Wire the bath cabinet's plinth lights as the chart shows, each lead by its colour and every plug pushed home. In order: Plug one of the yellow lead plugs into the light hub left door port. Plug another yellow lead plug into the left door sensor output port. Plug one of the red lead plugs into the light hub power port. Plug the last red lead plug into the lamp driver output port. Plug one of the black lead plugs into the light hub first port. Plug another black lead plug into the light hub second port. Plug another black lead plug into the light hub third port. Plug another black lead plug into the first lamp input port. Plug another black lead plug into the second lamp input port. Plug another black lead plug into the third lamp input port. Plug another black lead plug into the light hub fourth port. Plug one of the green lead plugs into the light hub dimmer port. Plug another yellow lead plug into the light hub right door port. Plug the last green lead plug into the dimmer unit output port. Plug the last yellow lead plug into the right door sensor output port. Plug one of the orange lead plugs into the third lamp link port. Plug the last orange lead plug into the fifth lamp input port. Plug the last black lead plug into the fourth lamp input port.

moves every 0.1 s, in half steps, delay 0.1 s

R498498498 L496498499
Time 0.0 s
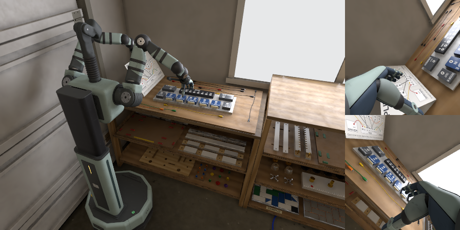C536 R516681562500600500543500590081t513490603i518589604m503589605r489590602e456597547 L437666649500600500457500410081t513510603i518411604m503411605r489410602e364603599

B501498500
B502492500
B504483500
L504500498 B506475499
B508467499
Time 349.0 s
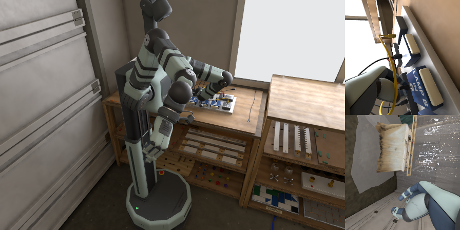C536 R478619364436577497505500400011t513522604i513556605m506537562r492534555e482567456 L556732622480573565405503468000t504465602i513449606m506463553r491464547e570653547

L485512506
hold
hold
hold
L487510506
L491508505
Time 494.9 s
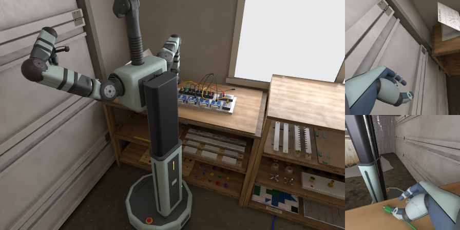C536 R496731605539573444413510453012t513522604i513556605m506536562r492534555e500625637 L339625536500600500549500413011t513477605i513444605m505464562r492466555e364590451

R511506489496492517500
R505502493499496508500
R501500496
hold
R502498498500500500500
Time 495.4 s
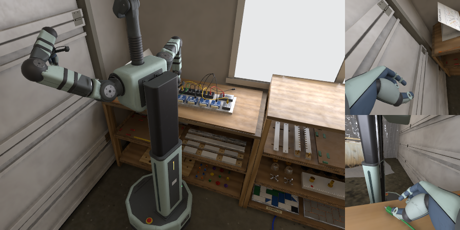C536 R497733603534576444414500448012t513522604i513556605m506536562r492534555e502628637 L339625536500600500549500413011t513477605i513444605m505464562r492466555e364590451

hold
R500502498
R499510496500502500500
R503518494498506498500
R505528489496508499500
R508536487496510499500
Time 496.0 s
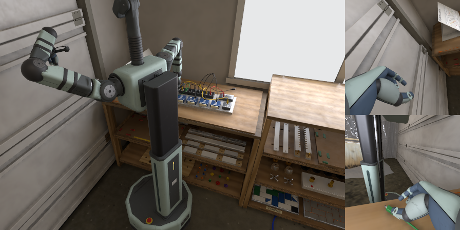C536 R497735603533574442413500451012t513522604i513556605m506536562r492534555e503630637 L339625536500600500549500413011t513477605i513444605m505464562r492466555e364590451

R510538485498510498500
R510536485
R506530487500502500500
R505522491
hold
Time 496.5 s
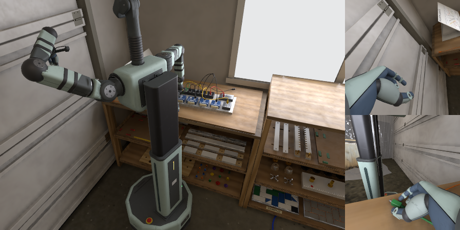C536 R499745599530573439410500456012t513522604i513556605m506536562r492534555e505641636 L339625536500600500549500413011t513477605i513444605m505464562r492466555e364590451

R502504498
hold
Rt498501500
Rt498502500i499499500
Rt498505500i500496500
R504506499
Rt498506500i500495500
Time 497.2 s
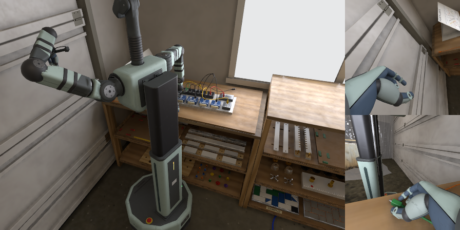C536 R499745599530573438410499456010t514523605i513554605m506536562r492534555e505642636 L339626536500600500549500413011t513477605i513444605m505464562r492466555e364590451

Rt498506500i500494500
Rt498506500i500494500
Rt498507499i500493499
Rt498507499i500491499
Rt498503499i500493499
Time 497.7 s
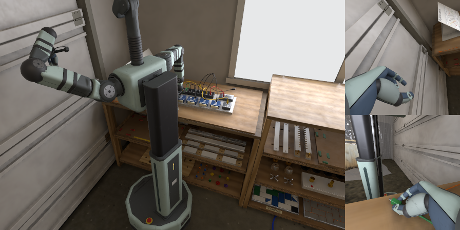C536 R498745599530573438410499456003t514529605i513552607m506536562r492534555e505642636 L339626536500600500549500413011t513477605i513444605m505464562r492466555e364590451

Rt499509497i501488496m500500499
Rt501516494i503481492m500500497r500500498
Rt501521491i504476489
Rm500500497r500500497
R506504501m500500497
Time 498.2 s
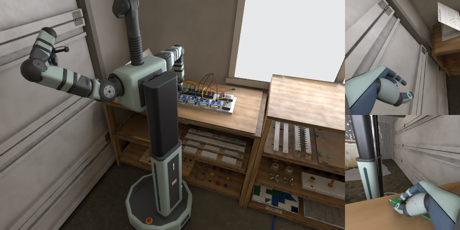C536 R498745599529573438410499456000t514531605i513550606m506536560r492534554e505642636 L339626536500600500549500413011t513477605i513444605m505464562r492466555e364590451

R506492501503502494500r500500498
R504478503505506489500m500500497r500500498e516466498
R501460506508510487500t502517493i503480491r500500498
R497448506510512483500t502519492i503478490m500500497r500500498
R491446509512514480500t503521491i504477490r500500498
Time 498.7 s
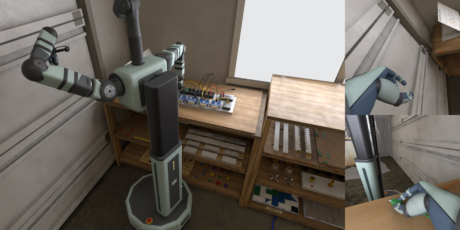C536 R499739601532573440408508461000t513531605i513550606m506537556r492534550e509632635 L339625536500600500549500413011t513477605i513444605m505464562r492466555e364590451

R490448513513516478500m500500498r500501498
R490452519513518478500i503478490m500501498
R491456523515520478500
R489458526515520478500
R483458528515520478500t503519492i502480491r500501499
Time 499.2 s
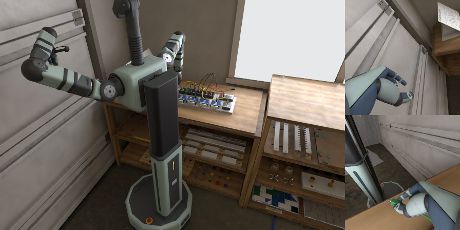C536 R497728605537573443407529476000t513531605i514550606m506537553r492535548e506617634 L339625536500600500549500413011t513477605i513444605m505464562r492466555e364590451

R481460529513518478500t504521491i503478490
R482462531513518478500t503518493i501480492
R484466532515518478500t504512496i499486495r500501499
R486470534515518478500t504510497i501489496e486458486
R488472530516520480500i501488496
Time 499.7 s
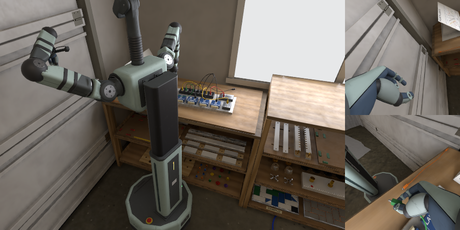C536 R492717615543572446414551500000t513531605i514550606m506538553r492536547e500600630 L339625536500600500549500413011t513477605i513444605m505464562r492466555e364590451

R486474530518520480500
R486476532518518482500
R484478536518518482500
R485478538520518481500
R484480536520518483500
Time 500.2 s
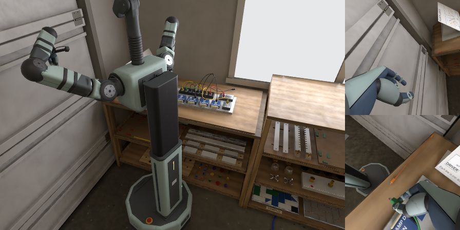C536 R489711623547572449426563521001t516530605i513550606m506538553r492536546e496593627 L339625536500600500549500413011t513477605i513444605m505464562r492466555e364590451

R486480536520520483500
R490482535520520483500t500511496
R489484538520518483500
R488484536520518481500
R489486538520520481500
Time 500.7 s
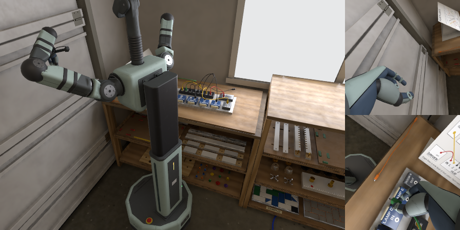C536 R485706634550573454442568545001t516530605i513550606m506538553r492536546e488588624 L339625536500600500549500413011t513477605i513444605m505464562r492466555e364590451

R491492537520520481500
R493496537520518483500t499511497
R496498535520518483500
R498498534520518485500
R501498538523518487500
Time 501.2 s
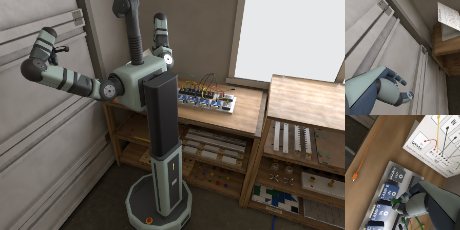C536 R483704644555572458464566566001t515530605i513550606m506538553r492536546e477587624 L339625536500600500549500413011t513477605i513444605m505464562r492466555e364590451

R503500538525518487500
R503502536525518487500
R505506536525518487500
R505508536525518487500
R506510533525518487500
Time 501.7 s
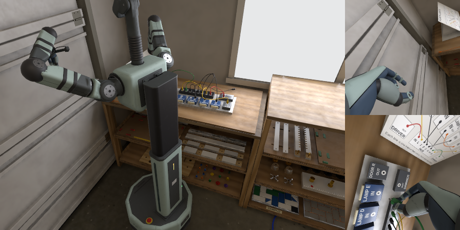C536 R483705655557574464485553584001t515530605i513550606m506538553r492536546e468591625 L339625536500600500549500413011t513477605i513444605m505464562r492466555e364590451

R506512533525518487500
R508514533525518487500
R508516533525518487500
R512516531525518489500
R514520530525518489500
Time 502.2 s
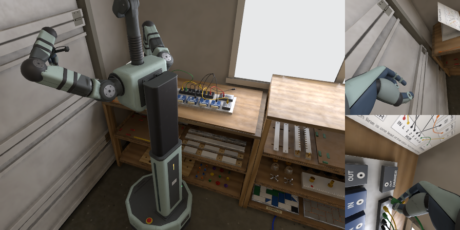C536 R485709665561574470505533594001t515530605i513550606m506538553r492536546e457600628 L339625536500600500549500413011t513477605i513444605m505464562r492466555e364590451

R516534530525516489500
R518550530525516489500
R513560523523514491500
R508560513519510494500
R504550503512506496500t499511496
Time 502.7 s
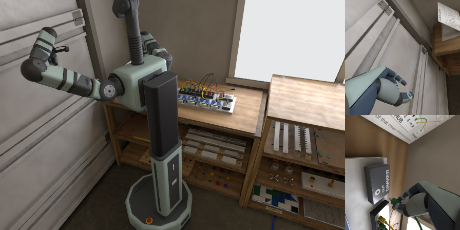C536 R489719673564573477523511597001t515530605i513550606m506538553r492536546e450618631 L339625536500600500549500413011t513477605i513444605m505464562r492466555e364590451

R504532499
R502516498
hold
hold
hold
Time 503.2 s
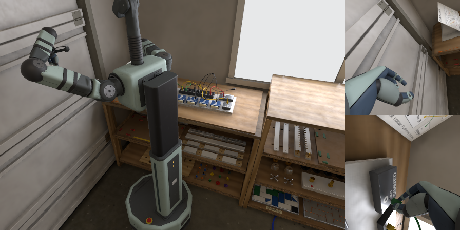C536 R489727674565573479526505596001t514530605i513550606m506538553r492536546e448628631 L339625536500600500549500413011t513477605i513444605m505464562r492466555e364590451

hold
hold
hold
R499498496
hold
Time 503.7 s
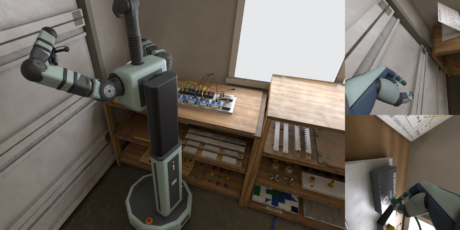C536 R489727674565573479525506597001t514530605i513550606m506538553r492536546e448628631 L339625536500600500549500413011t513477605i513444605m505464562r492466555e364590451

hold
hold
hold
R500500498500500498500
R499500496498500496500
R497500494496500497500
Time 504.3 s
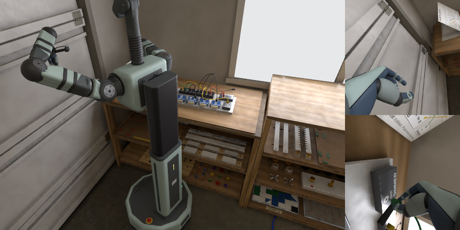C536 R489727673565573479525506597001t514530605i513550606m506538553r492536546e447628631 L339625536500600500549500413011t513477605i513444605m505464562r492466555e364590451

R497500494498500496500
R499502494498500496500
R499502494498500496500
hold
hold
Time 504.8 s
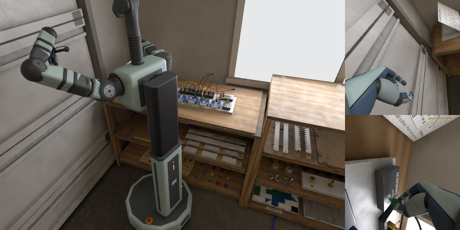C536 R488728672568570476526508596001t514530605i513550606m506538553r492536546e446630630 L339625536500600500549500413011t513477605i513444605m505464562r492466555e364590451

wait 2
R502500500
R500502500500500498500
R500502498
R500502498
R502502498
R500504498
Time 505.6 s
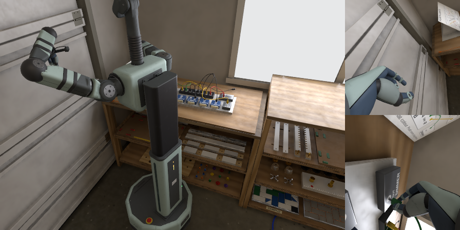C536 R488728672569569476526507596001t514530605i513550606m506538553r492536546e445631630 L339625536500600500549500413011t513477605i513444605m505464562r492466555e364590451

R500504500
R500504498
R501506496t500512496i502487495
Rt501514495i503485494
Rt502516494i503483493
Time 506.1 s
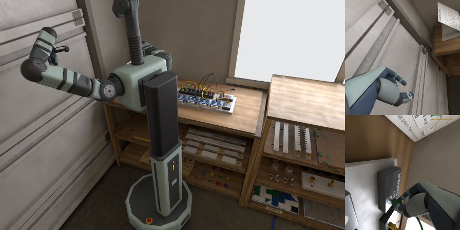C536 R487729672569569477526507596001t512531605i513550606m506538553r492536546e445632630 L339625536500600500549500413011t513477605i513444605m505464562r492466555e364590451

Rt503517494i504481493
Rt503519493i504479492
Rt503521492i501477490
Rt504519492
Rt505515495i501483493
